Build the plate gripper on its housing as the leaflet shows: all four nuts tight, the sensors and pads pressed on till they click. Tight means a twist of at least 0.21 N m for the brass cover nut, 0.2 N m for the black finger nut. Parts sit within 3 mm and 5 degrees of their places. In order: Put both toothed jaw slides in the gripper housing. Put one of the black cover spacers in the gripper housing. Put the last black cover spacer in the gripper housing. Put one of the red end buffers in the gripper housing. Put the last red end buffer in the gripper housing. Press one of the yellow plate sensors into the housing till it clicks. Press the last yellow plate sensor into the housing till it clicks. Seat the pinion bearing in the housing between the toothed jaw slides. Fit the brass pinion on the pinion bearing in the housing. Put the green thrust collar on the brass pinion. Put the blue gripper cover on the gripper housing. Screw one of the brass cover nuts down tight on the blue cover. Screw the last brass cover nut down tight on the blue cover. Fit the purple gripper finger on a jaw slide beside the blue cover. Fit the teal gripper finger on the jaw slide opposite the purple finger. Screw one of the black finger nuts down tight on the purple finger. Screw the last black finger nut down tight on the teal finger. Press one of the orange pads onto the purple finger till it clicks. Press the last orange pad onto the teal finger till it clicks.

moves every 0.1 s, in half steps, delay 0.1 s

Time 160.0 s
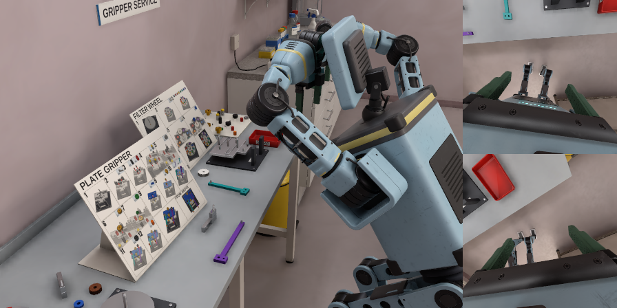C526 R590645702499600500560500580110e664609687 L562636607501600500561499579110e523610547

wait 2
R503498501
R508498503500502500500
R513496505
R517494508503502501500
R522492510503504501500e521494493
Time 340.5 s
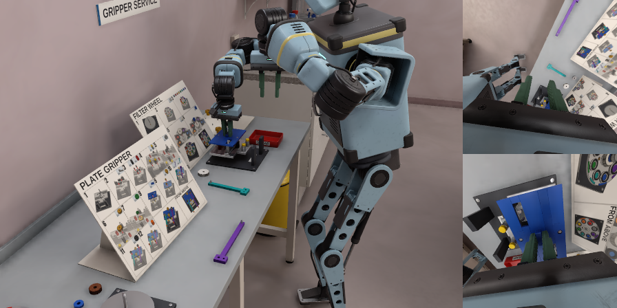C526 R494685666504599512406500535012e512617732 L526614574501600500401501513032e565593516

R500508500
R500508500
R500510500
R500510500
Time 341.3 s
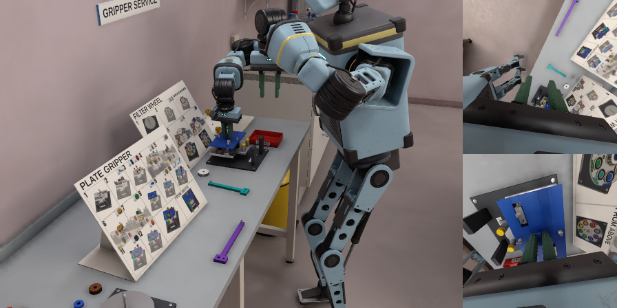C526 R493688666504599512406500535012e512618731 L526614574501600500401501513032e565593516

hold
hold
R500498500500500500515
R500500500
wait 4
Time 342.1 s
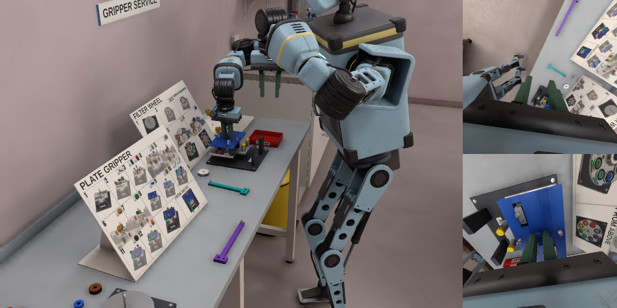C526 R493688666504599512406500535020e512618731 L527614574500600500401500513032e565593516

hold
R500490500
R500476500
R500458500
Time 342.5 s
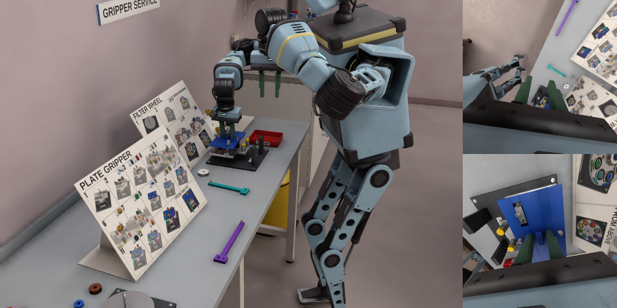C526 R493687666504599512406500534027e512618732 L527614574501600500401501513032e565593516

R500440500
R496430518
R489430544500498500500
R483452572500496500500
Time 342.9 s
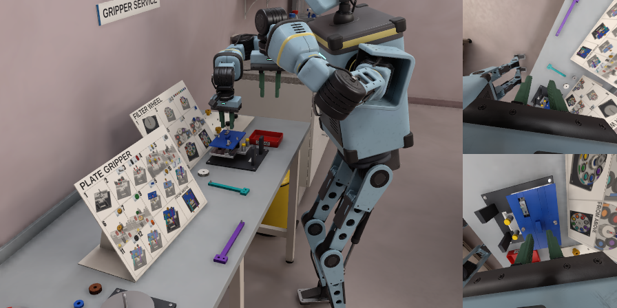C526 R493675667504599512406499534027e512612734 L527614573501600500401500513032e565593516

R480480592498494501500e529480577
R478502601497492499500e536490583
R477512602496492500503e542500580
R477518602496492502500e544504576
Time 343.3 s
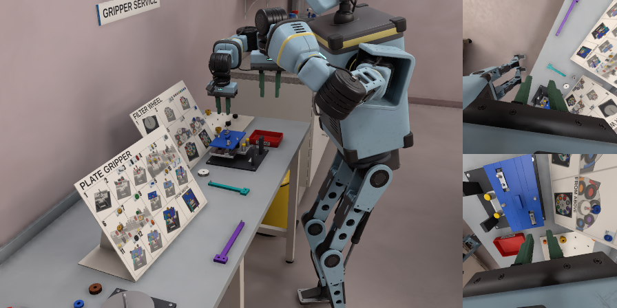C526 R489668685503599510405500530027e518608750 L527613574500600500401500513032e565593516

R476514601496492502500
R476516601496492502500
R477516602496490502503
R477516602496490502500
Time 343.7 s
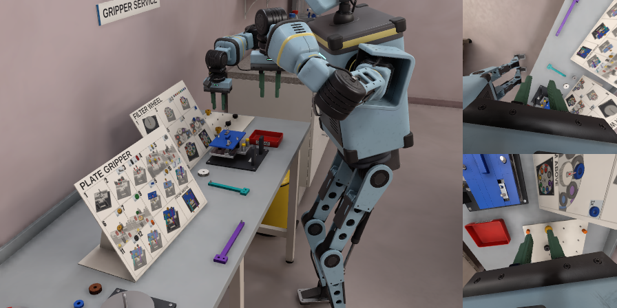C526 R484672708501600507403500524030e528609766 L527614574500600500401500513032e565593516

R476514601496492502500
R478516600497492499500e539496536
R477516602496492500503e536496531
R477514602496492502500e534500527
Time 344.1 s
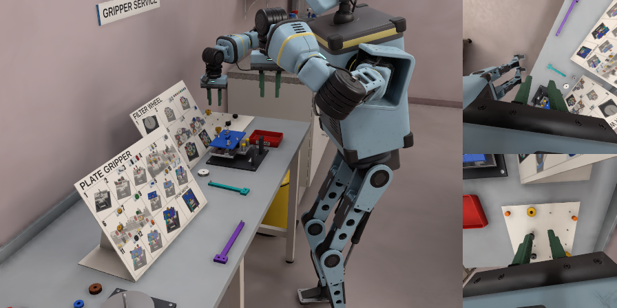C526 R479676731501600504402500517033e538609776 L527614574500600500401500513032e565593516

R478516601498492501500e526502520
R478518601498492501500e519504515
R478518600498494501504e514504510
R478524597498496501500
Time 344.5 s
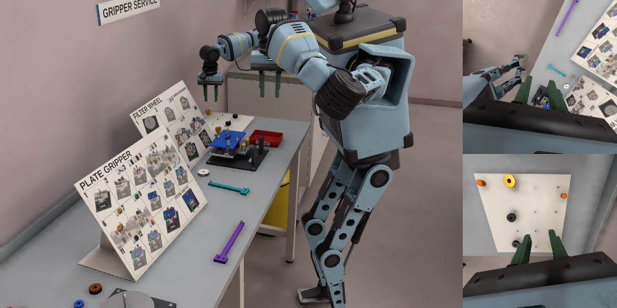C526 R474679753500600501401500511036e544610780 L527614574501600500401501513032e565593516

R479536594
R482548575
R490556546
R495550521
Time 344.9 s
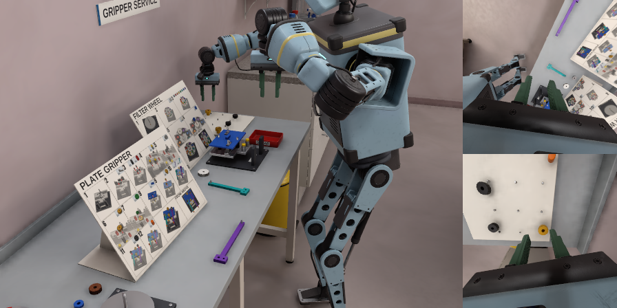C526 R470687773500600500400500509040e544613780 L527614574500600500401500513032e565593516

R498534505
R499518498
R500506500500500500500
hold
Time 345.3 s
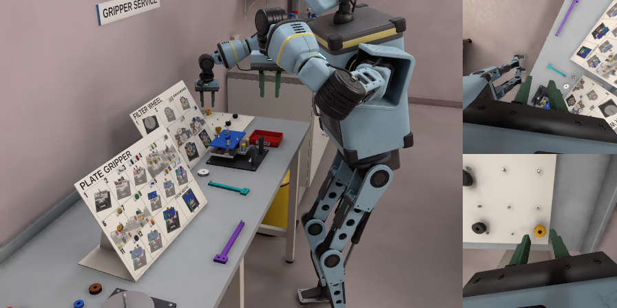C526 R469695776499600501400499509040e542616778 L527614574500600500401500513032e565593516

R500500500
hold
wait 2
R499510498
R499522498498500501500
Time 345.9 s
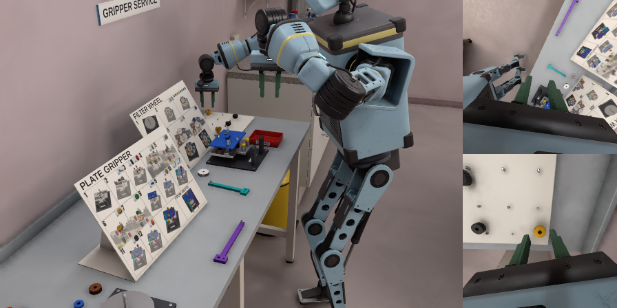C526 R469695776500600500400499509040e542616778 L527614574500600500401500513032e565593516

R500530500
R500532500
R499526498
R500516500
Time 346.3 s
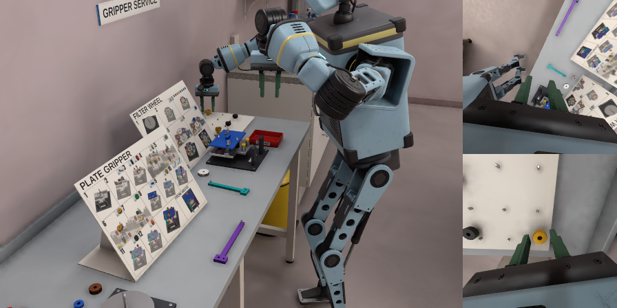C526 R469702776499600500400499509040e541619777 L527614574501600500401501513032e565593516

R500506500
R500502500500500500461
hold
hold
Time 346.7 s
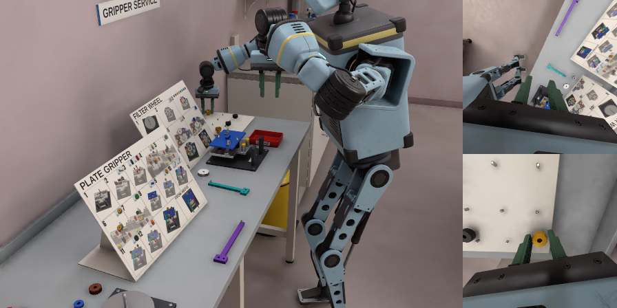C526 R469703776499600500400499509028e541620776 L527614574500600500401500513032e565593516

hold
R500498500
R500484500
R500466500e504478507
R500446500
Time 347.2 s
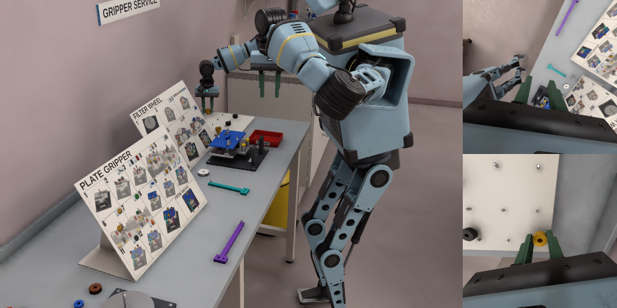C526 R469701776499600500400499509027e541619777 L526614574501600500401501513032e565593516

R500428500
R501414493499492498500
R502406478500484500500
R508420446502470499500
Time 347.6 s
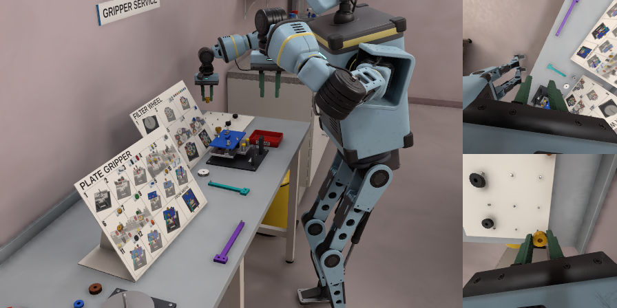C526 R469684774499600499400499505027e544613780 L527614574501600500401501513032e565593516

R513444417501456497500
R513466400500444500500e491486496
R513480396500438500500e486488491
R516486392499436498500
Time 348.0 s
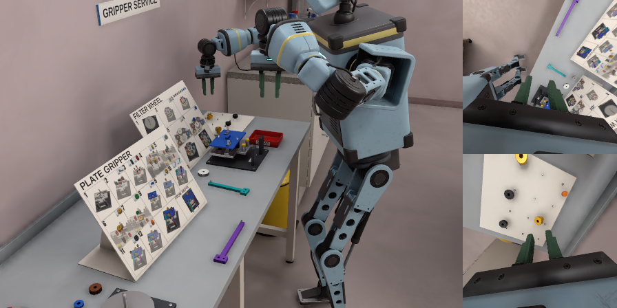C526 R472673756499600500405499470017e545608781 L527614573501600500401501513032e565593516

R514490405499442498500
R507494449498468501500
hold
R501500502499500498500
